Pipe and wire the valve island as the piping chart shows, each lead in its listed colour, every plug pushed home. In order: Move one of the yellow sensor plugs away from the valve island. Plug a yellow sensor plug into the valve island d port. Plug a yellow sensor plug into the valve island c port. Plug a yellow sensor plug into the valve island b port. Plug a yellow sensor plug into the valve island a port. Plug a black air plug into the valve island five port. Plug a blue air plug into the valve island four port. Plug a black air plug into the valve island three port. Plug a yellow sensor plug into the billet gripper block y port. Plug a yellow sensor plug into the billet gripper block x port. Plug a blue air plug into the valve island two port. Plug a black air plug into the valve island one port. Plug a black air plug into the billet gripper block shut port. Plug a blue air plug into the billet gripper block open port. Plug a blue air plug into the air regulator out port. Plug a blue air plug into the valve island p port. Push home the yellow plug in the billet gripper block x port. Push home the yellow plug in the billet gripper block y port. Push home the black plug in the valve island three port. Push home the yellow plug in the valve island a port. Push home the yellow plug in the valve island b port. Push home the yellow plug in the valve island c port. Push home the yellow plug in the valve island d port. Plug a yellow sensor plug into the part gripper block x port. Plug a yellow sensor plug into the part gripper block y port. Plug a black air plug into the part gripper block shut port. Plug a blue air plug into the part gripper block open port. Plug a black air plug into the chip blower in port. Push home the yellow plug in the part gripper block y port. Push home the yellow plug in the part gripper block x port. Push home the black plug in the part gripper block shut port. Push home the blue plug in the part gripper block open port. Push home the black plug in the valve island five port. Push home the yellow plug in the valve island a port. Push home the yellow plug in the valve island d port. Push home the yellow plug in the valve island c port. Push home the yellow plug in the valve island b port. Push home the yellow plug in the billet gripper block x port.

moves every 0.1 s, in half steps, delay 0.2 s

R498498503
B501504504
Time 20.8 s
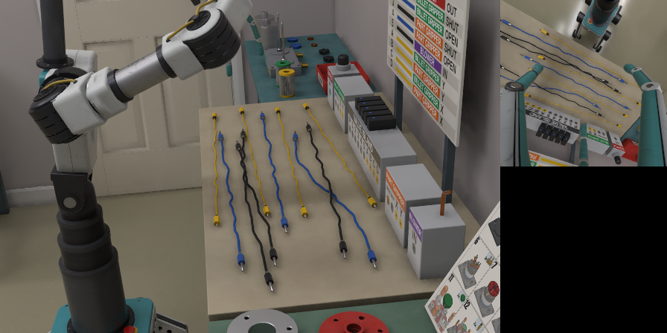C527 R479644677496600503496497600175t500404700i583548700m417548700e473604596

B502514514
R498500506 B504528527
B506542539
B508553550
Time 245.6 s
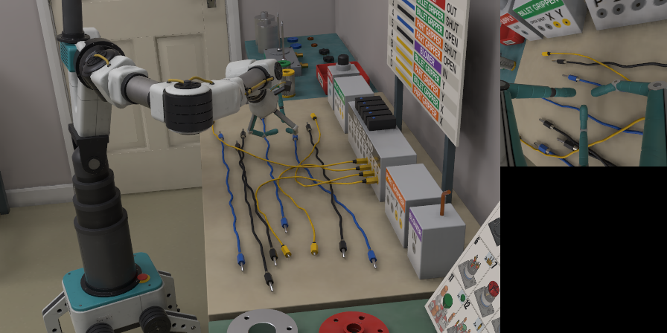C527 R512711714538580546479556420030t500479667i518511667m482511667e459639593

R395522557496462517500
R405520552496466517500
R418516546497470515500e538488537
R438512535498478511500e529490532
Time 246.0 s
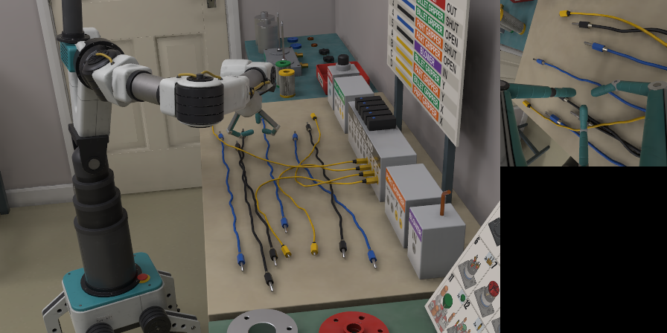C527 R493716724519584551492553415030t500479667i518511667m482511667e465637598

R457508524498486506500
R475502512
hold
hold
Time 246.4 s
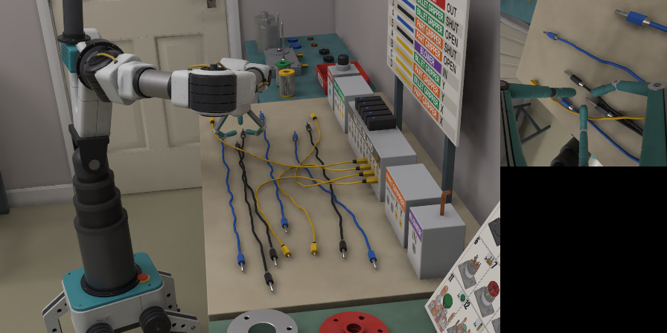C527 R480719731505586551501551414030t500479667i518511667m482511667e471635605

hold
hold
R499504512
R502510523
R507518541
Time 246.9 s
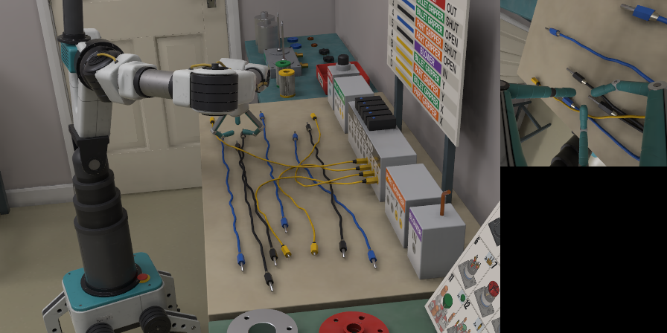C527 R479719732504586551502551414030t500479667i518511667m482511667e472635605

R510524553500502500500
R511530555
R508532549t500502500i498499500m502499500
R505530532t500503499i497498499m503498499
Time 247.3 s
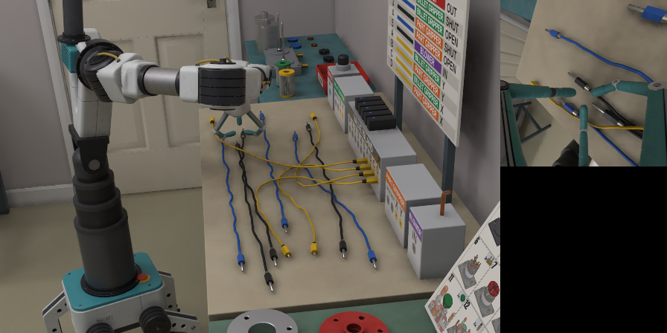C527 R480721737504586551501551414030t500479667i518511667m482511667e477634612

R502528516t500502500i499499500m501499500
R501522506t500503499i497498499m504498499
R499516502t500500501i500500501m500500501
R497510501
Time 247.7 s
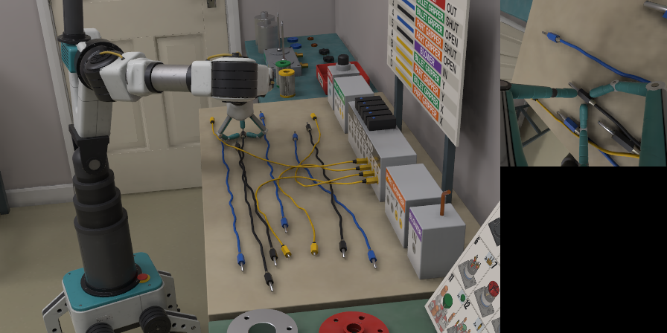C527 R482727743505586551501551414025t500481667i516509667m484509667e483634620

Rt500501501i499501502m501501502
Rt500502499i499501501m502501501
Rt500509496i491497497m509497497
Rt500512493i487494494m513494494
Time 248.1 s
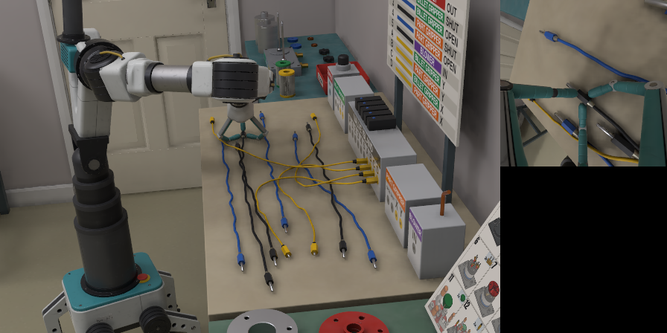C527 R482728743505586551501551414021t500482668i515507666m485506666e483635620

Ri487494494m513495494
Rt500511494i487494494m514495494
Rm514495494
hold
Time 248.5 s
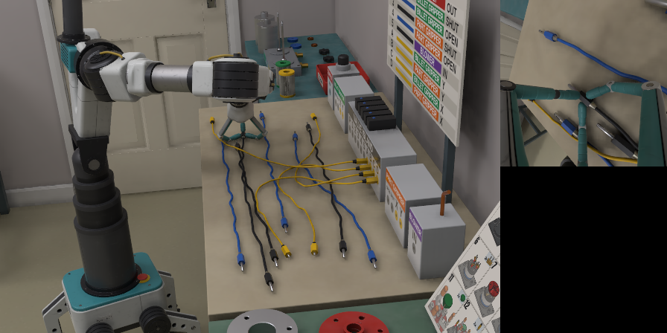C527 R482729743505586551501551414013t500487665i512505664m487504665e483635620

Rt500507497i488496495m513496495
R499502502t500506498i490497496m511497496
R499498502t500505498i491497496m510498496
R498492503t500504499i492498497m509498497
R496486502t500505498i490497495m512497495
R496480502t500510494i483493490m518493490
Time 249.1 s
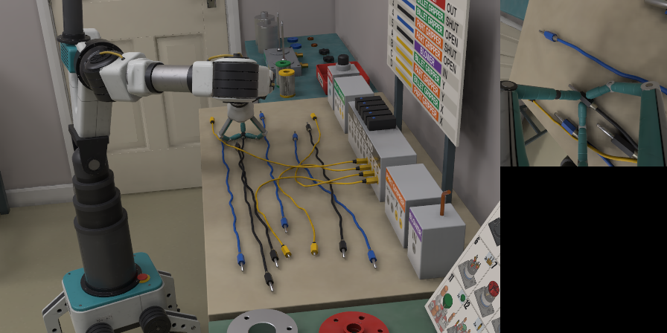C527 R482728743505586551501551414012t500488665i512505665m487505665e483635620

R497474501t500512492i481491488m520491487e491490492
R497468501t500511493i481492488
R497464501t500510494m519491488
R494468501
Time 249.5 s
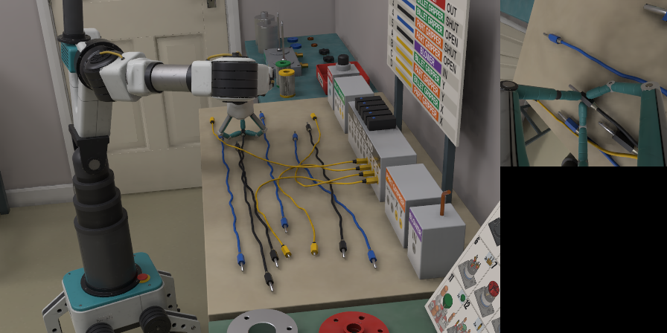C527 R482725744505586551501551414012t500489665i512506665m488506666e483634620

R497474501
hold
hold
Rt500509495m520492487
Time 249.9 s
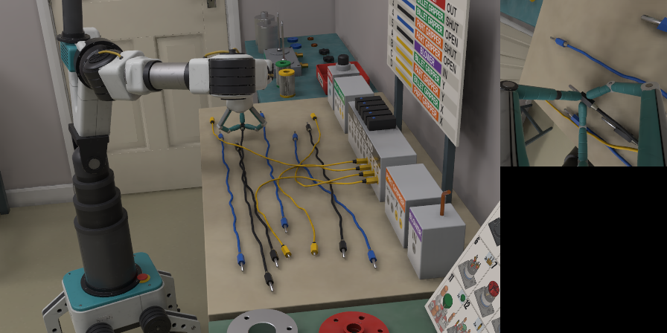C527 R482720744505586551501551414012t500489664i512506665m488505666e481632618

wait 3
Rt500508496i481492488
hold
hold
R503496499500504500500
R508494498500510500500
R522490493503518499500
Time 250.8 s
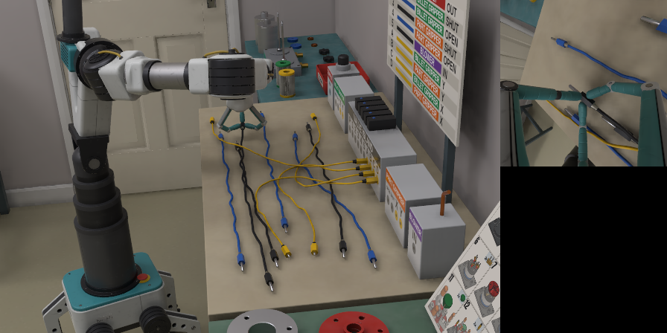C527 R482720743505586551501551414012t500490664i512506665m488505666e481632618

R531486490504526498500
R542482485507532497500t500507497i480493488m521493486
R548480482507538497500
R552480480507540497500
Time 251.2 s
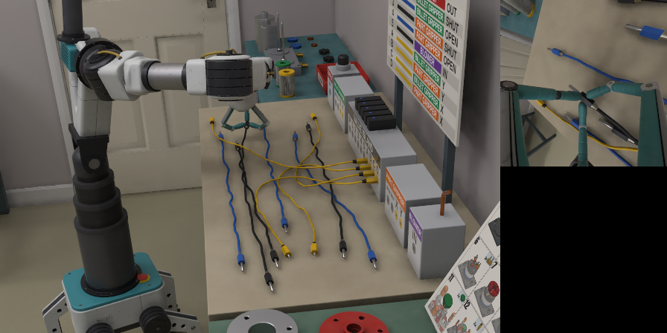C527 R487719742511585552491553416012t500490664i512506665m488505666e480632616

R553480478507542497500e482494473
R556480475507542497500e481496478
R554478469507542497500e479496474
R554480459504542498500t500506498i480494488m520494487
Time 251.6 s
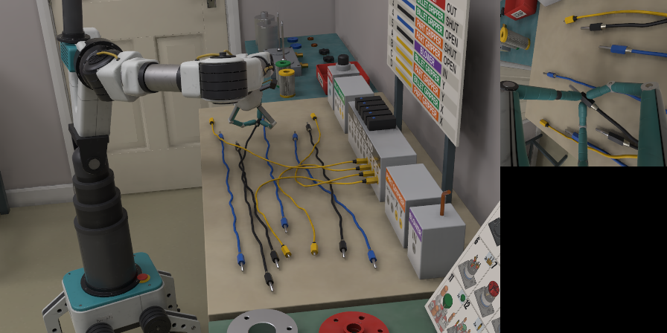C527 R498715738524582551472557423012t500490664i512506665m488505666e477631612

R553480449502542497500
R555484436501544498500
R558482428501544498500
R556482420500544500500t500505499i482495489
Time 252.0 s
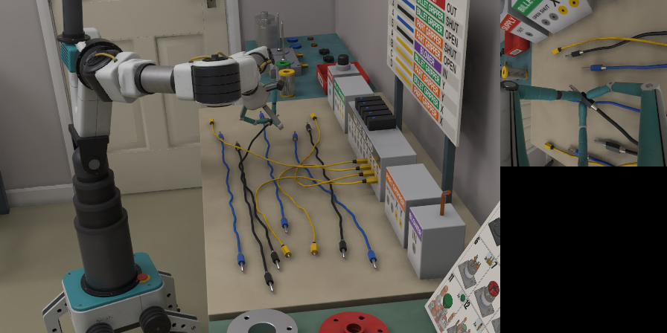C527 R509712730538580546455559434012t500490665i512506665m488505666e473631608

R555484419498542499500t500504499e464514464
R553484417498542499500m519495487e466510468
R552486419497542498500t500503499m519495488e469506474
R551488421493540496500i483496490e477506480
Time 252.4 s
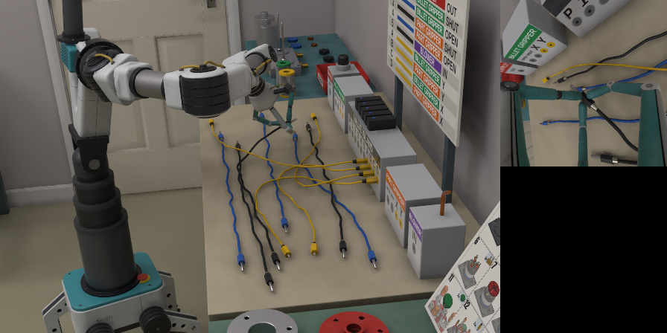C527 R521709715548580535439560448011t500490665i512506665m488505666e467634601

R550494422489536495500t500502499m518496488e486506488
R547498423482534491500t500502500e497500498
R546502425476530489500i484496490e506496506
R542504427471528486500t500501500e514490514
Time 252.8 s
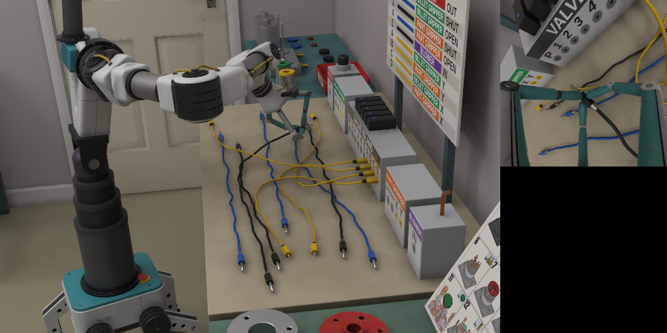C527 R531708700557580520430560461011t500490665i512506665m488505666e463634597

R541508429468526486500e523486523
R538512429466526487500t500501500i484497491m517497489
R540516430466526489500
R538518432466526489500m518497489
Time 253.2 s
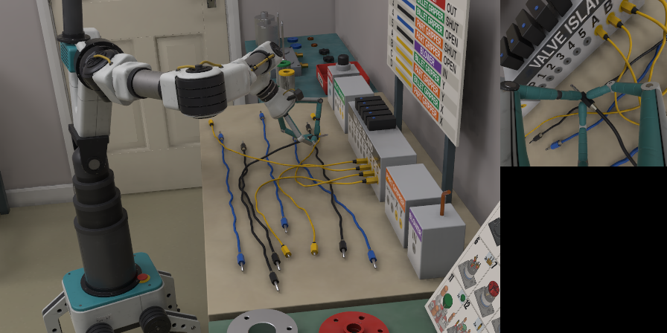C527 R539709685564577497428559463012t500490666i512506665m488505666e465633599

R539520435470524492500
R541520446474520492500
R542522458479516496500e532494536
R543522476485510497500t500500501
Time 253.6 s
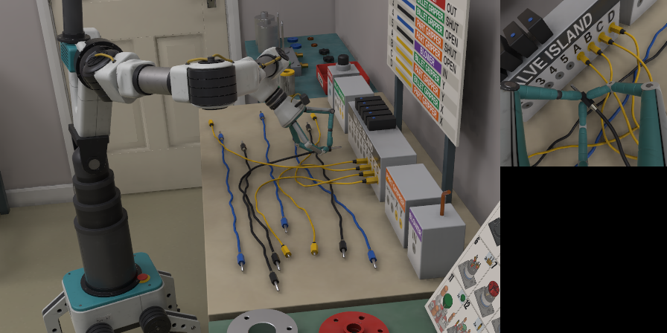C527 R547713671566570473426556463012t500490666i512506665m488505666e471631605

R539518488491506496500
R529512496
R517508499498502499500
R509504501i485498491m517498489
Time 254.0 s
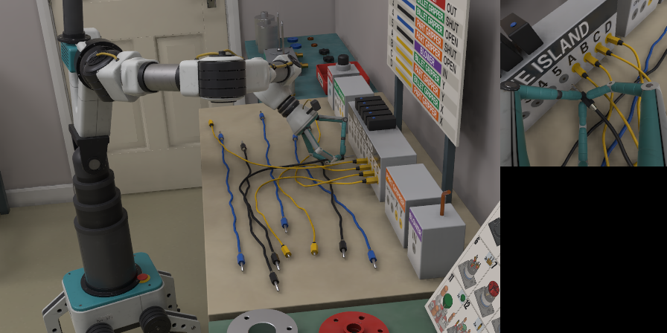C527 R555716665566566464425555463012t500489666i512506665m488505666e476630611

hold
Rt500499500i485498492m517498490
hold
hold
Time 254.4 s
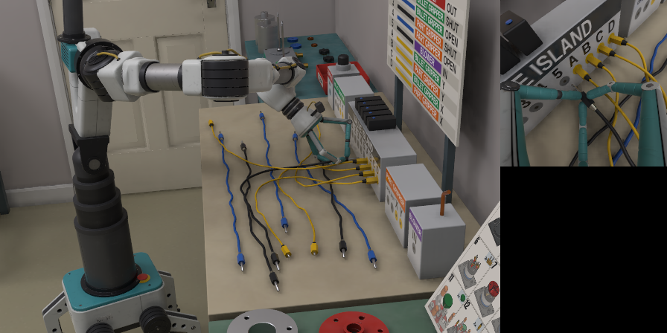C527 R557718665565566463424554463012t500489666i512506665m488505665e478631613

Rt500501500i484497491m518497489
Rt500502500i482496490m519497488
R496496502t500502499i482496489
Ri483496490
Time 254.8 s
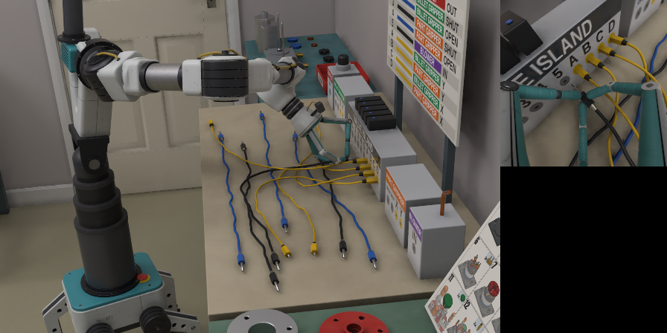C527 R557718665565566463425554463012t500489666i512506665m488505665e478631613

Rt500501500i483497491
hold
R497496501
hold
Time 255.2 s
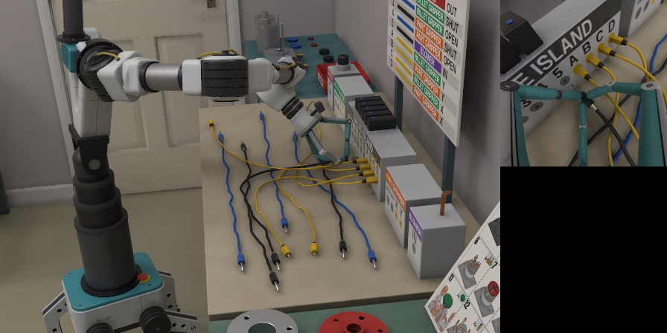C527 R557718665565566463425554463012t500489666i512506665m488505665e478631613

R499496502m518498489
R502496504
R507494504t500500501
R513494506
R517494507i484497491
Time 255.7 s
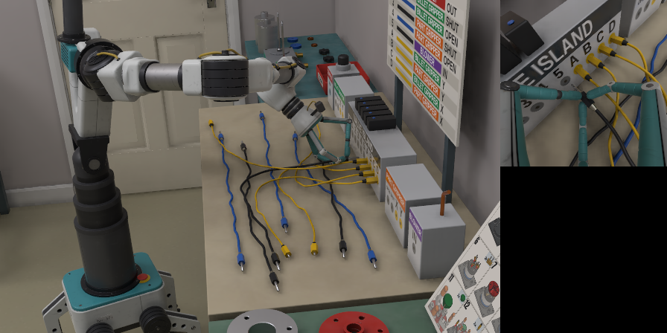C527 R557717666565566463425554463012t500490666i512506665m488505665e478630613

R517494507
R516494506500498500500i484498492m517498490
R515494503501496498500
R513494502501494496500
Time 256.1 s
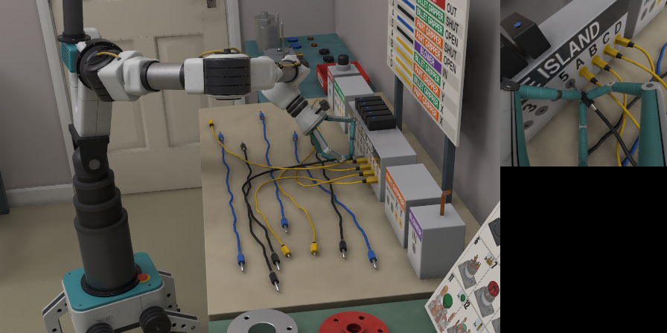C527 R560717667565566463424554463012t500489667i512506665m488505665e479630615

R513496502500492493500t500499500
R512496501498492492500i485498492
R511494502498492492500
R512494501499494494500t500501500i483496491m518497490
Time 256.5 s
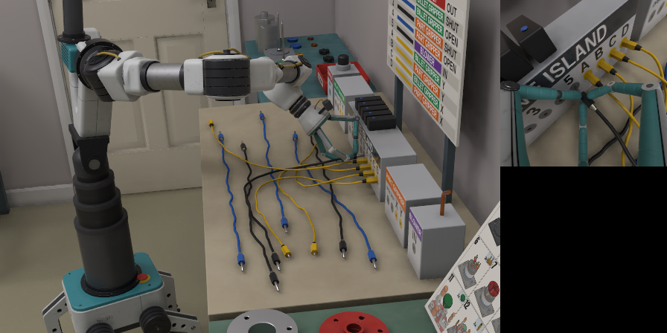C527 R563717667568564465427556461012t500489666i512507665m488506665e478631614

Rt500503498i480494488m520495488
R504496501499498497500t500504498m521495488
Ri481494489m519496489
Rt500502500i481495489m519496490
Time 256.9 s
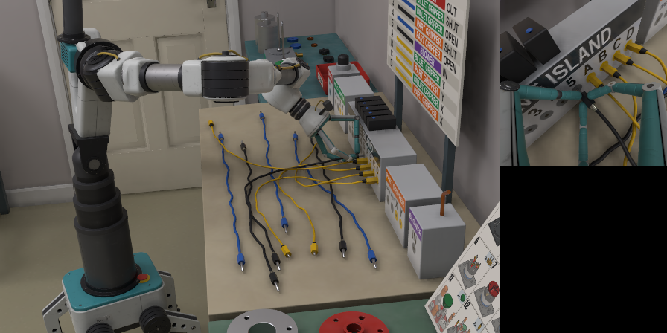C527 R565716667571562467430558458012t500490666i512507665m488506664e478631613

Rt500501500m519497490
hold
Ri482495490m518497491
Rt500499500i486496493m513497494
Rt500499500i495499498m505499498
Ri500500501m500500501
R497496501501500498500i501501500m499501500
R493498500501500496500
R485500497503498492500
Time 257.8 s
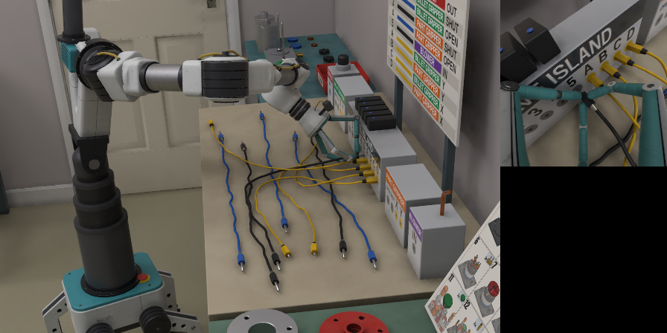C527 R565716667572562467431558458012t500490666i512507665m488506665e478631613

R479500496503496488500m501500500
R478498497504496486500i499500500e486506478
R479498498504496486500
hold
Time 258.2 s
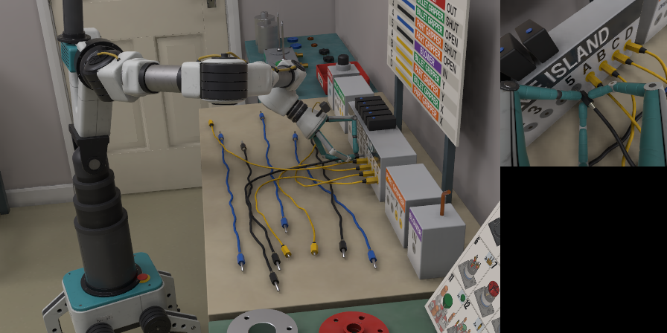C527 R564716667574559469433562458015t500489666i513508666m487506665e476632611

hold
hold
Rt500498501i499499501m499502502
Ri497498502
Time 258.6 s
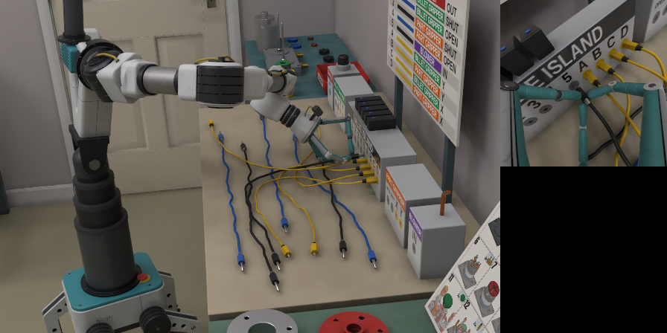C527 R562716667578555472438566458014t500489666i513508666m487506665e475633609

Rt500503499i496498499m504499500
Rt500505498i496498498m506497498
Rt500506498i496497497m507496497
R498498499t500506498i495497497m507496497
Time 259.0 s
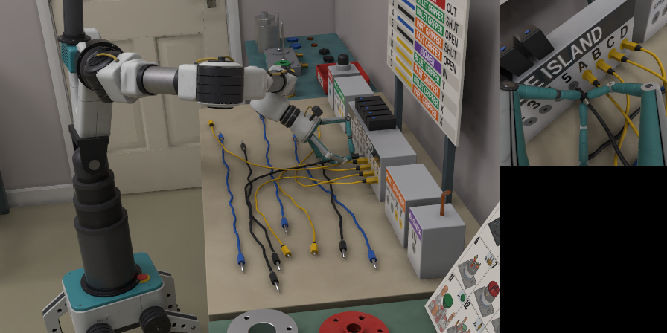C527 R562715667578555471438566458014t500489666i511507667m487507667e475633609

R500498500t500506497i494496496m507495496
R506498499m507495496
R512498501i494498497
R516498501m508495496
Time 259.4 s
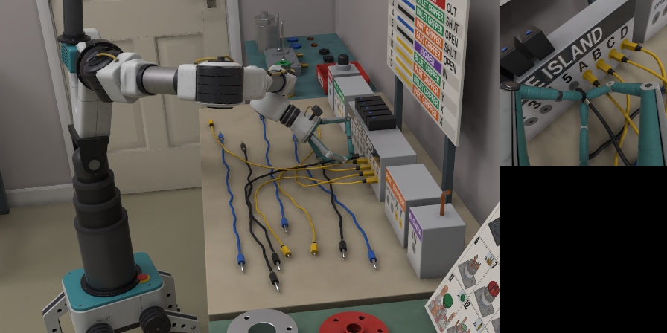C527 R562715667578555472438566458011t500491665i511505666m488508667e475633609

R521498502i493497496m509494495
R521498502t500504499i492496495m510493494
R521500502t500502501i491495495m511493494
R519500501t500502501i490495494m512492493
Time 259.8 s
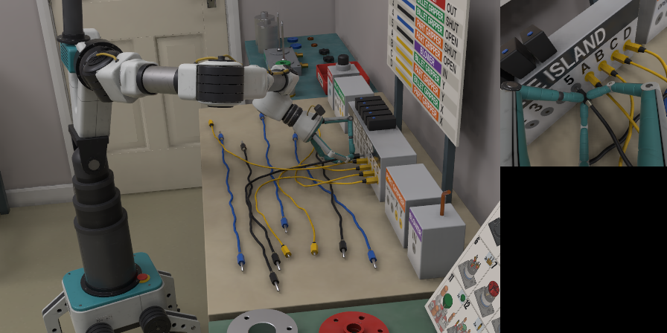C527 R564715667578555472438566458010t500494662i511506666m488508667e475633610

R516500501i488494494
R513500499i487493493m513494493
R510500499t500502501i486493492m514495492
Rm515495492
